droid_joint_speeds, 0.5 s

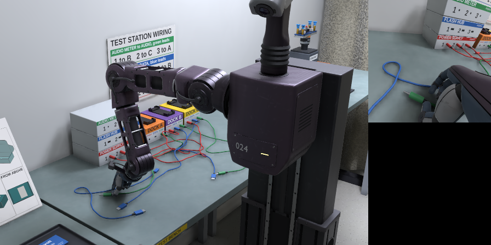R joints -10 92 -75 115 12 -68 -139, 93 -530 861, 34 -31 -89, -68 -74 0, 8, tips 14 25 90, 15 54 92, 5 36 62, -8 34 56, -18 33 50. Torso joints 773. Base. Camera 996 490 1642, -73 -58 -37, -63 78 1

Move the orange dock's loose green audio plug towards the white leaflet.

[0.00, -0.08, 0.01, -0.10, 0.00, 0.02, -0.03, 0.91, 0.001, 0.004, 0.001, -0.001, -0.003, 0.000, 0.000, 0.000, 0.000, 0.000, 0.000, 0.000, 0.000, 0.000, 0.000, 0.000, 0.000, 0.000, 0.000]
